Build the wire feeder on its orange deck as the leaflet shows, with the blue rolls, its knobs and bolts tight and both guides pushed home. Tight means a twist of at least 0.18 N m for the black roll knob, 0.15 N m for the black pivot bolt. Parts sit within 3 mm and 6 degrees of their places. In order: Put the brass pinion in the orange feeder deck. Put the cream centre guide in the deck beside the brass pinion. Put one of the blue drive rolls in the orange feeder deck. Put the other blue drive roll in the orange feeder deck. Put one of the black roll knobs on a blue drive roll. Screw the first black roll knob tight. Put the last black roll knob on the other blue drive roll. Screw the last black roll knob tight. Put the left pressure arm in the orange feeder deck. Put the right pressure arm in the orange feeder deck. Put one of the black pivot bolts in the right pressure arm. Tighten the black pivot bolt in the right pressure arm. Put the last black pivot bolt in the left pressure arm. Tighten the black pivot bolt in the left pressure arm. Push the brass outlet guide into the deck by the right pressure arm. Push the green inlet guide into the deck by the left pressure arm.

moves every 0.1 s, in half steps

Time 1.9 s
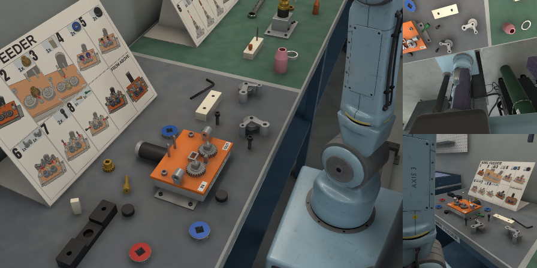C541 R524593489500600500541500591072e576573435

hold
R495504496
R488512488500504500500
R471524475500508500500
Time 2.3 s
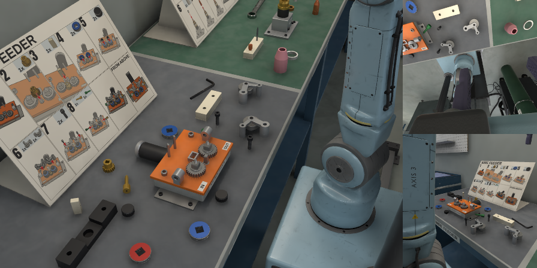C541 R522595488500600500543500590072e576573435

R455538462500510500460
R439550449500514500460
R428560438500518500460
R422566433500520500500
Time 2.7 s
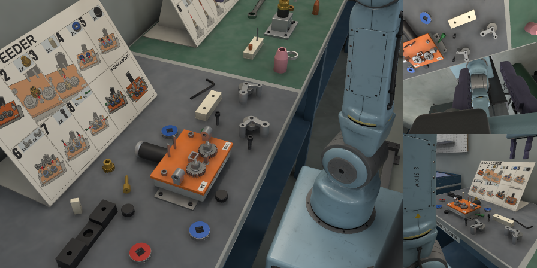C541 R508606476500600500553500585032e576573433

R422566433500520500500
R423568431500520500500
R423570431499520502500
R420570432501520503500
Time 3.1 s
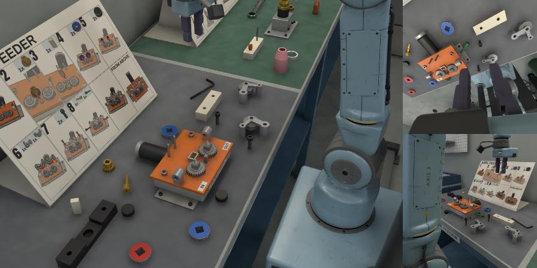C541 R491621461500600500565500576025e569574434

R424568434500520500500
R422568433500520500500
R420568432499520502500
R422566433499520502500
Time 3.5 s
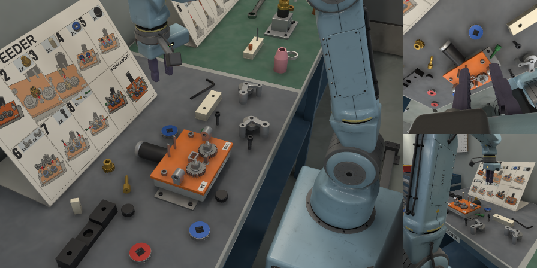C541 R474636447500600500576500565025e556577437

R423566435500520500500
R419568434500520500500
R418568436502520501500
R424564438501518503500
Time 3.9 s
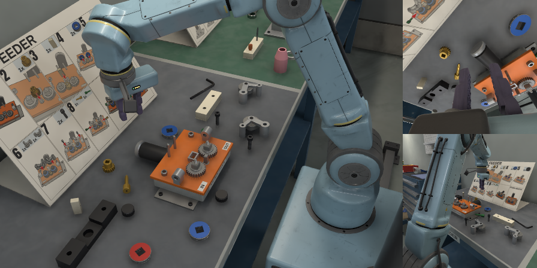C541 R457651433500600501585499553025e539583437

R431560443499516502500
R443552455499514502500
R459544468500510500500
R475534481500508500500
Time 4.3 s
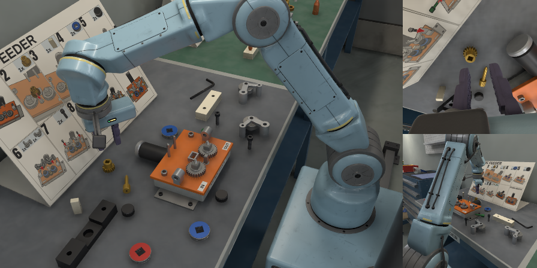C541 R446662423500600500589500545025e525591434

R485528489
R493520497
R498516499
R500512500
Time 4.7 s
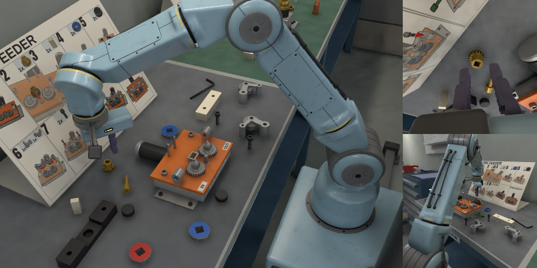C541 R444666423500600500590500544025e522593433

R500508500
hold
hold
hold
R501508498500502500500
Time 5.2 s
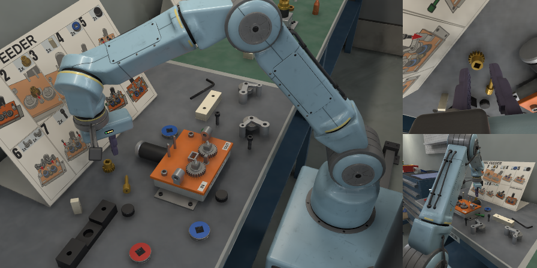C541 R444667423500600500590500544025e522593433

R502516496
R502522496
R501522498
R501518498
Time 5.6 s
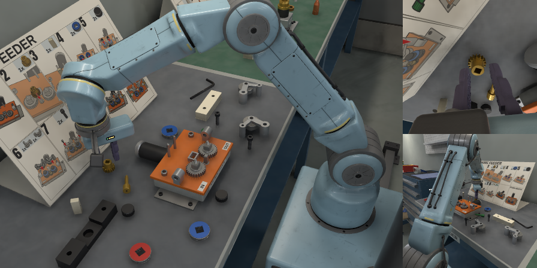C541 R445671422500600500590500544025e521594433

R500512500
R502506501
R504504502500502500474
hold
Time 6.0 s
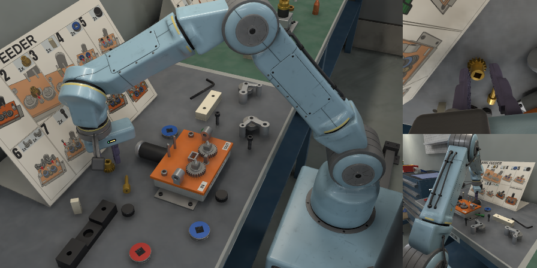C541 R445673422500600500590500543023e521594433

hold
hold
R500498500
R502490501
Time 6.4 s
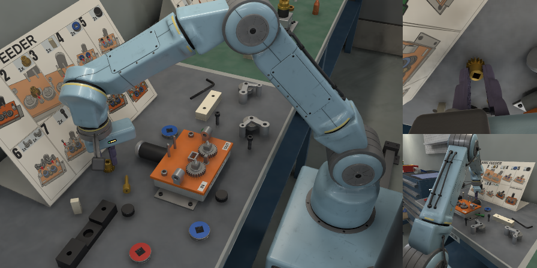C541 R445673422500600500590500543017e521594433

R507476499
R526462496500504500500
R548452494500508500500
R572442493500514500500
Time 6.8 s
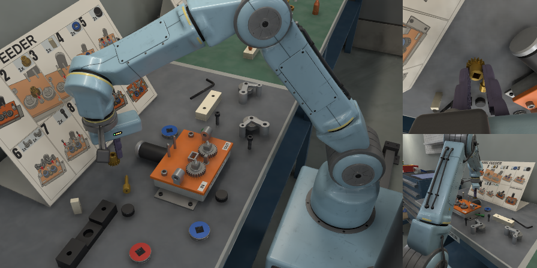C541 R451665421500600500592500540017e528589432

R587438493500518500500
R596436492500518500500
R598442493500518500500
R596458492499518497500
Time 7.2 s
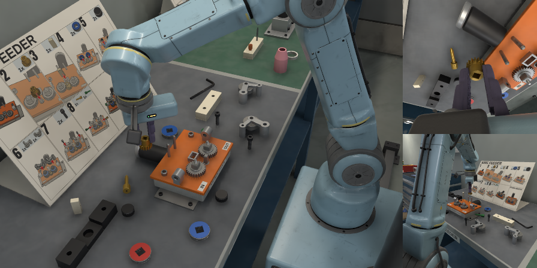C541 R470652419499600500596501528017e549579430

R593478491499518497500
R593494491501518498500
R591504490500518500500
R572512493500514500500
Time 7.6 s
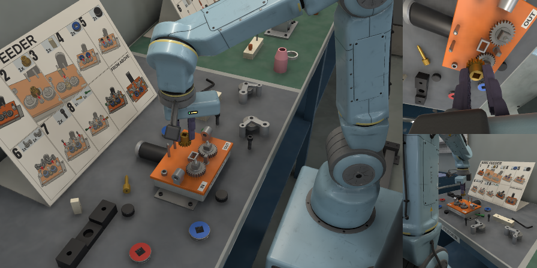C541 R491650417499600500599501514017e568574427

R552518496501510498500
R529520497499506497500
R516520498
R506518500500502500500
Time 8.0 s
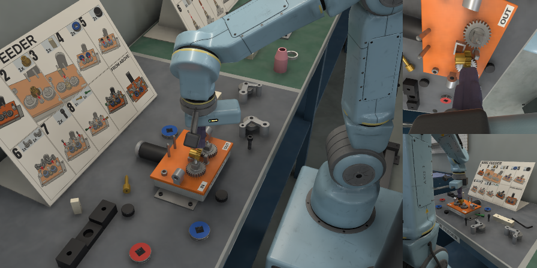C541 R498654416500600500600500509000e574573427

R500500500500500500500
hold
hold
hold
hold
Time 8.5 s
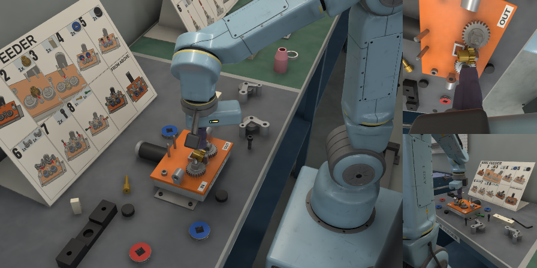C541 R498654416500600500600500509000e574573427

R496500498496490500523
R494502500487478499500
R489504500480464496500
R488506497474452496500
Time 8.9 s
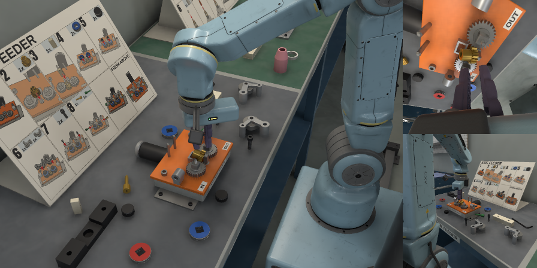C541 R497654416502600491597500525019e572573427

R488508497471446492500
R490506498472446488500
R489506500474444485500
R491506501475444483500
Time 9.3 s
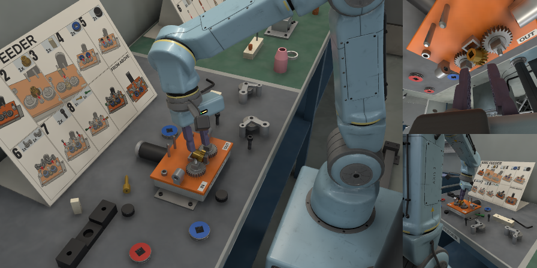C541 R495656416517595475579502561023e561575430

R490506502475444481500
R492506503479446478500
R495506502483450478500
R495504502486458481500
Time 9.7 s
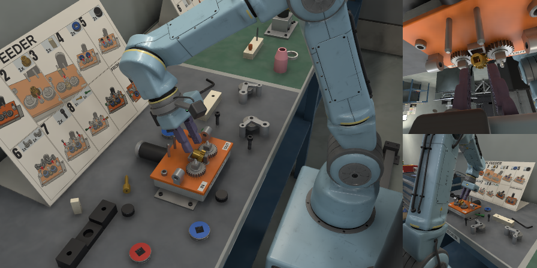C541 R493657416542586471550504586023e546580434

R495502502489468485500
R497502503494476489500
R497502501495482491500
R498502499498488495500
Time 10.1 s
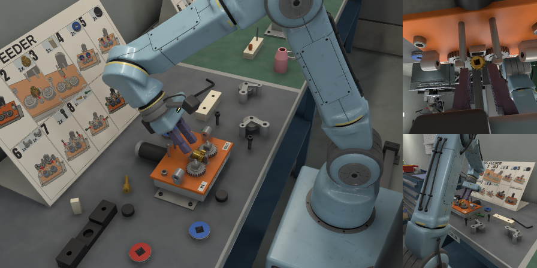C541 R492657417555580476532506594023e539583436

R497502501500494496500
R500500500499496497500
hold
hold
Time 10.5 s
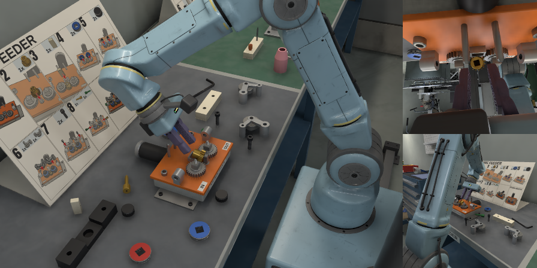C541 R492658417557579477529506595023e537584437

hold
R504504500
R507506499
R507508499500498500500
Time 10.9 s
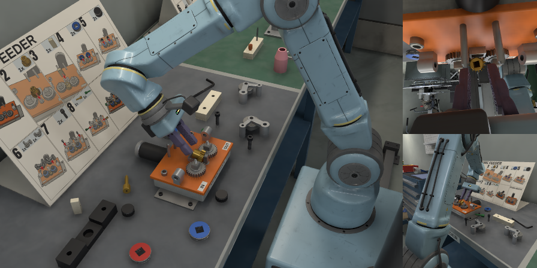C541 R493658417557579477529507595023e537584436

R505508498
R505508498
R507508499
R507508499
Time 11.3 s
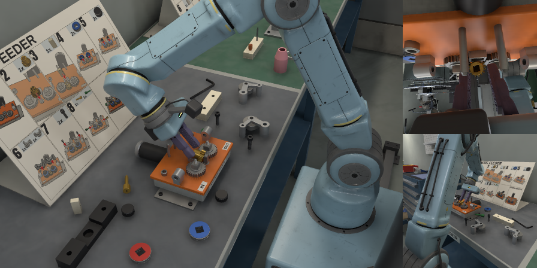C541 R494660416557579478528506596023e537584436

R505508498
R503506497
R503504499
R502502501
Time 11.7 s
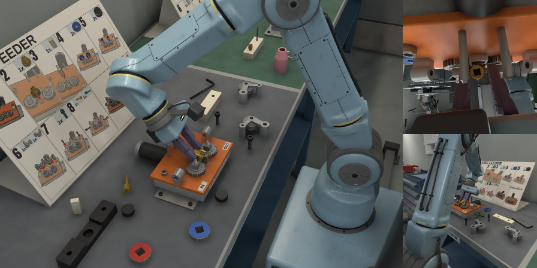C541 R495662416557579478528506596023e538584436

hold
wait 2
R502500501500500500477
hold
hold
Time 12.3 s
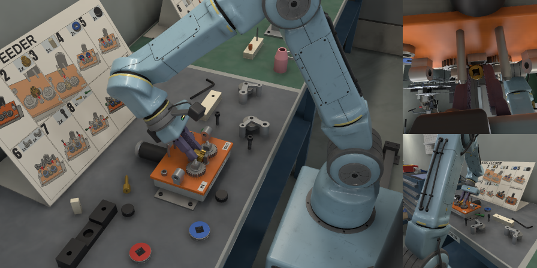C541 R495662416557579478528506596017e538583436

hold
R500498500
R499490502
R500480500501502503500
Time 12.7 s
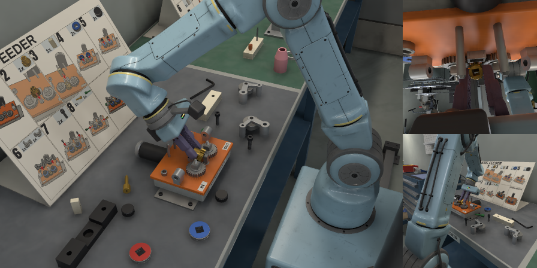C541 R495660416557579478529506596017e538583436

R501474498508504516500
R503476497515506532500
R507482499520506545500
R507488499523508555500
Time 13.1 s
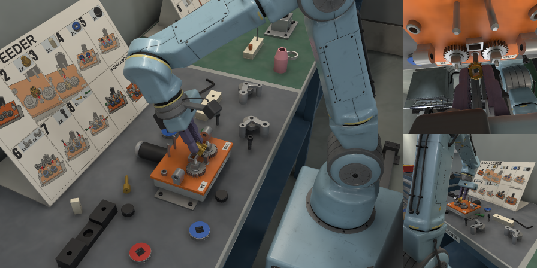C541 R496656416534593486531503595017e551578432

R508490497525510560500
R508492497527512561500
R508496497527512559500
R508498497527510559500
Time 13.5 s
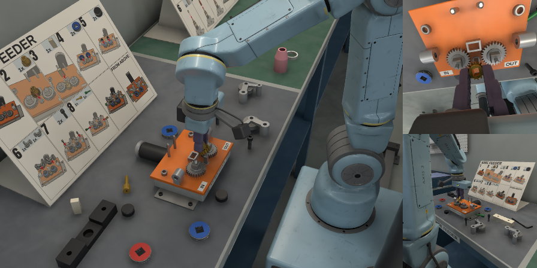C541 R498655415489599505539499592017e575573426

R509502499524508556500
R507504499522508550500
R506504496516506539500
R506502496513504527500
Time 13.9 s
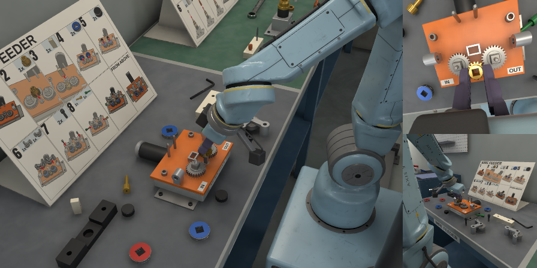C541 R499655415458588521544500590017e590573423

R503502499508504518500
R501502498505502513500
R500500500503502508500
R502500501503502503500
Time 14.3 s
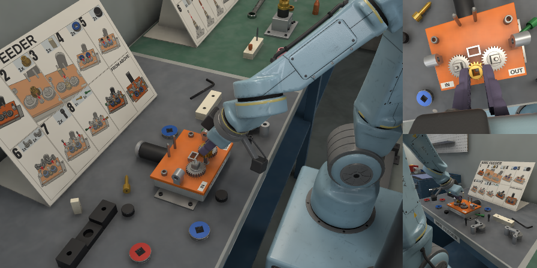C541 R500656415451584525545500589017e593573421

R502500501503500503500
hold
R500500500500500500500
hold
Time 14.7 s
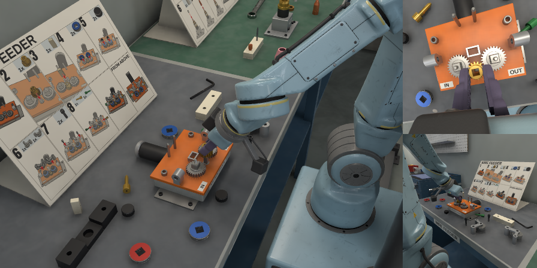C541 R500656415451583526545499589017e594573421

hold
R500502500499500497500
R500506500497500497500
R499508502
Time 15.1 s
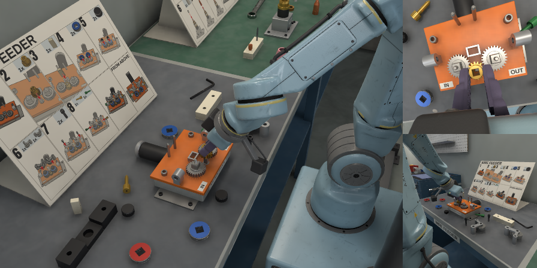C541 R500657415452584525545500589017e593573421

R499510502
R500510500
R500512500
R500512500
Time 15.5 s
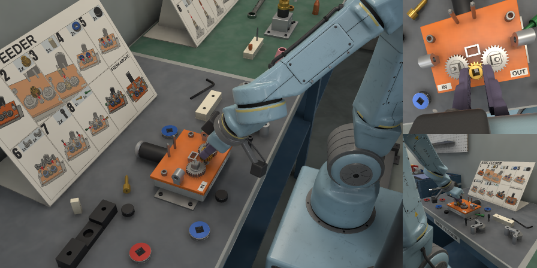C541 R500659415452584525545500589017e591573421

R500512500
R500510500
R500510500
R500510500
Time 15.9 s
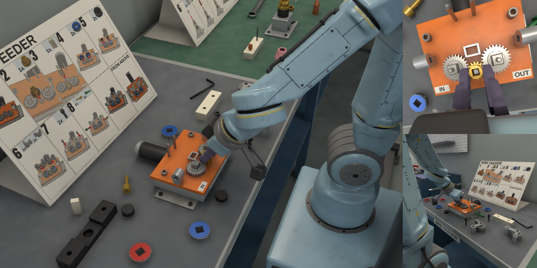C541 R500661415452584525545500589017e590573421

R500510500
hold
R500504500
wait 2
R500500500500500500500
hold
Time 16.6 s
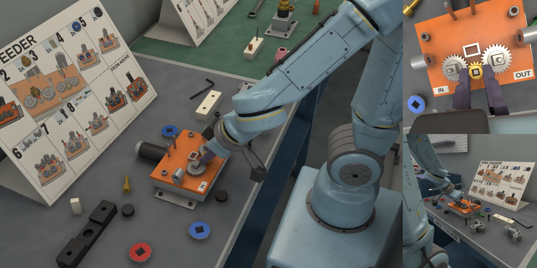C541 R500662415451584525545500589017e589573421

hold
hold
R500500500500500500515
R500500500500500500504
hold
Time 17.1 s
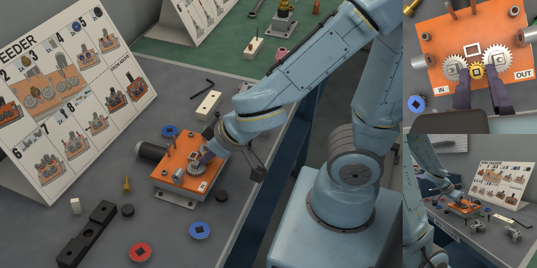C541 R500662415451584525545500589021e589573421

hold
R500496500
R499486497498500499500
R497470497
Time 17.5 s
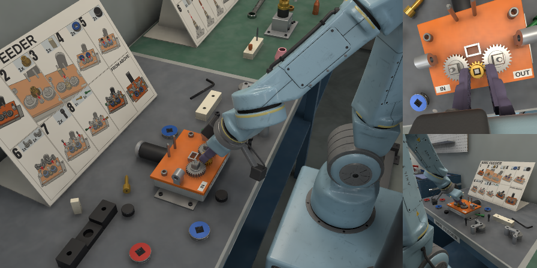C541 R500660414452584524545500589021e590573421

R495456496499498497500
R488458493500496496500
R470474488498492495500
R449492481494486489497
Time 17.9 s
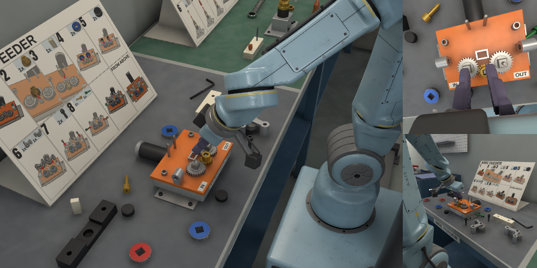C541 R495653412454586521541500591021e590573422

R425504473492478482500
R402512464492470477500
R390520458492466473500
R389522460494466472500
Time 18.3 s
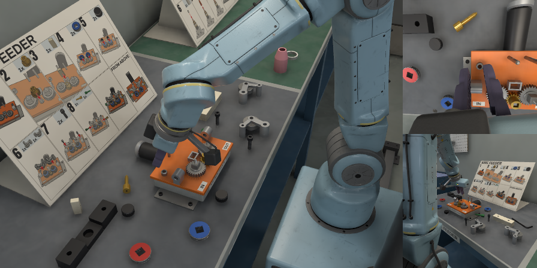C541 R474656405468594507520500598018e565574426

R387524459496466472500
R391524461498468473500
R397522461498470473500
R405522463499472476500
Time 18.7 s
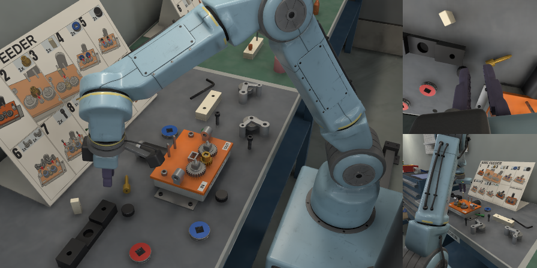C541 R450661397488599500496500600018e533586428

R423518472501476481500
R442512478502482486500
R460506486502488490500
R472506490500492494500
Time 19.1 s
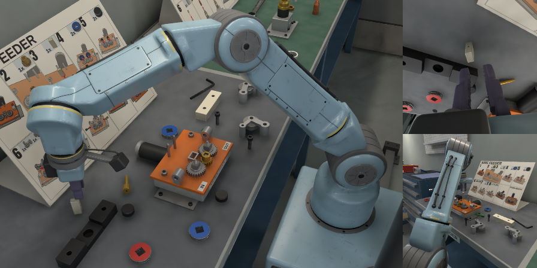C541 R439663393498600500484500599018e515599425

R481504494500494496500
R486504496501496498500
R493502497
R496500498500498500500
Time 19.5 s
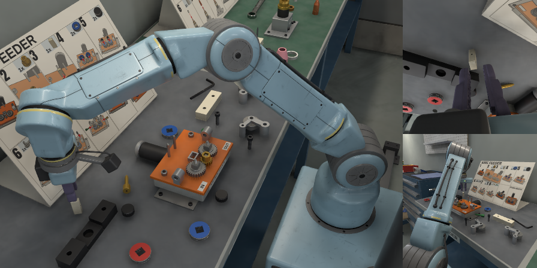C541 R436664392500600500481500598018e511603423

hold
hold
hold
R501508498500502500500
R503516497500504500500
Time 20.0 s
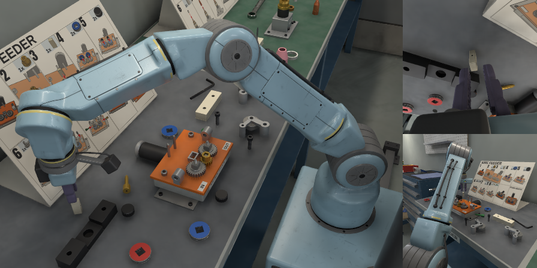C541 R436665392500600500482500598018e511603423

R503522497500504500500
R500522500
R500520500
R500514500
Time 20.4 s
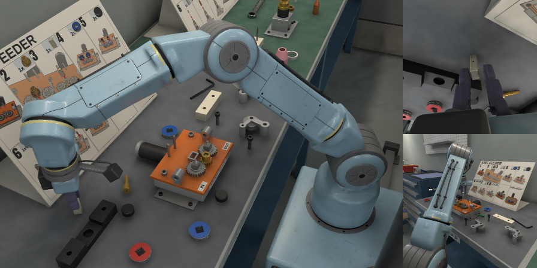C541 R437669391500600500483500599018e510603424

R499506502
R498502504500500500482
hold
hold
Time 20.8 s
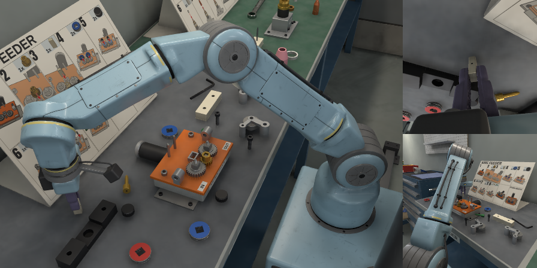C541 R436670392500600500483500599009e510604424

hold
R500498500
R502488501
R507474503500498500500
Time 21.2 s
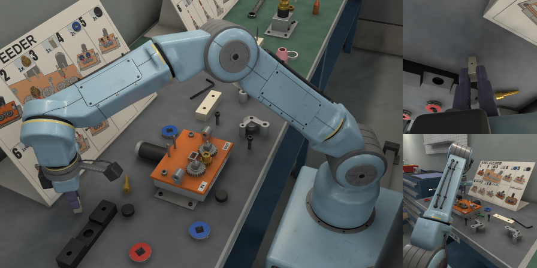C541 R437668392500600500483500599009e510603424

R525460513500488500500
R547454522500478500500
R574456535500466500500
R594466546501456498500
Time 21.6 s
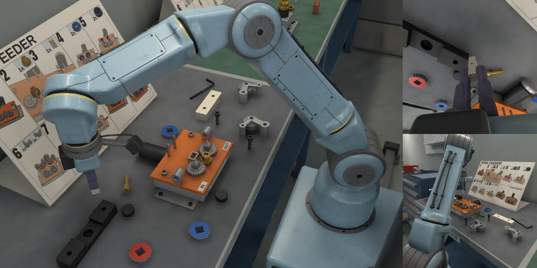C541 R449659398500600500464500593009e520594428

R604474552501450498500
R608480554500448500500
R610482554500448500500
R608482554501448498500
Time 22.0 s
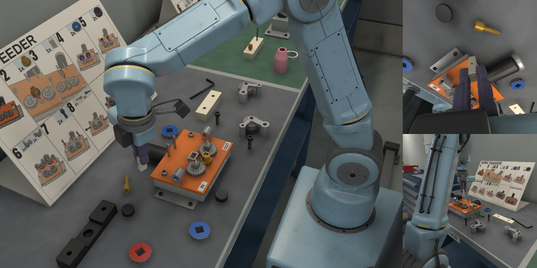C541 R473655409500600500431500572009e543581435

R601484549501452498500
R589488541500458500500
R570494534500464500500
R552498526501474498500
